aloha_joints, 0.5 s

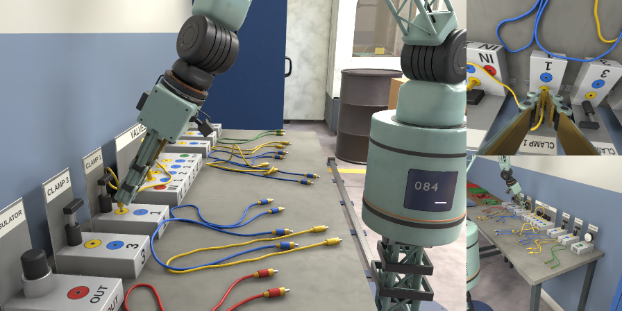R joints 50 41 115 80 -17 -47, 485 -708 938, 4 -52 -86, 100 5 2, 11. Torso joints 155. Camera 1160 -371 1249, -94 -16 -31, -17 99 -1
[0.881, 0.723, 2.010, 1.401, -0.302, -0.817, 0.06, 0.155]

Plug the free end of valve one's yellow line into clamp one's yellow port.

[0.877, 0.743, 2.007, 1.363, -0.317, -0.776, 0.00, 0.155]
